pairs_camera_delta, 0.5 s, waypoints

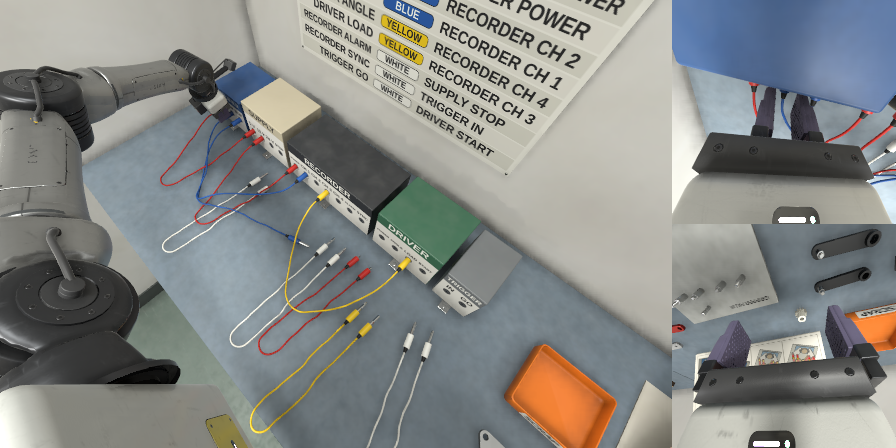R 437 507 357, 0 47 88, -64 -67 36, 94. L -337 -323 865, 0 19 98, 70 70 -14, 22. Base. Head 50 62. Camera 1511, 0 -47 -88

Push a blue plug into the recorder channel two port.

R: position x=+0 y=+0 z=+0 | L: position x=-29 y=+27 z=-34 rotation rx=-0.2 ry=+0.0 rz=+0.3 grip=+3 | base forward=+0 left=+0 turn_left=+0.0
